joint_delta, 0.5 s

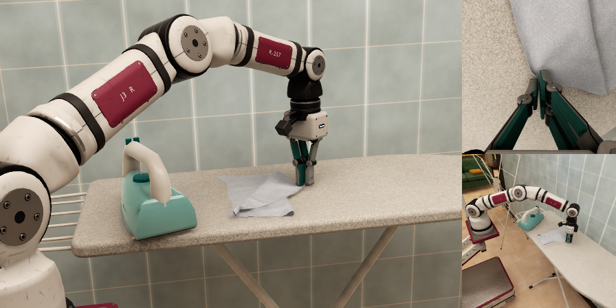R joints 40 63 -18 46 16 73 0, 782 -520 897, 0 -1 -100, 81 59 0, 2. Torso joints 364. Camera -384 -213 1302, 95 -12 -28, -14 -99 -5

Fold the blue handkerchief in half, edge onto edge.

R480458514517479524434502
